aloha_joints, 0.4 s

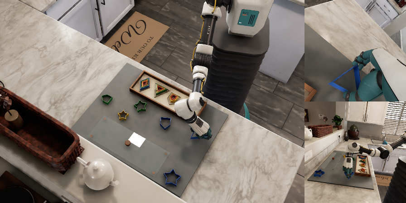R joints 49 2 58 37 -95 -68, 605 -153 68, 1 -1 -100, 28 96 0, 60, tips 15 10 125, 24 86 126, 6 84 125, -10 40 62, -21 40 56. Torso joints 454. Base. Camera 1430 -257 1642, -52 -9 -85, -18 98 1
[0.855, 0.042, 1.021, 0.644, -1.656, -1.191, 0.63, 0.015, 0.010, 0.125, 0.024, 0.086, 0.126, 0.006, 0.084, 0.125, -0.010, 0.040, 0.062, -0.021, 0.040, 0.056, 0.454, 0.000, 0.000, 0.000]

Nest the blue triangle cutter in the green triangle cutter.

[0.734, 0.152, 1.277, 0.783, -1.831, -1.180, 0.47, 0.015, 0.019, 0.124, 0.023, 0.080, 0.126, 0.006, 0.078, 0.124, -0.010, 0.041, 0.058, -0.021, 0.041, 0.053, 0.454, 0.000, 0.000, 0.000]
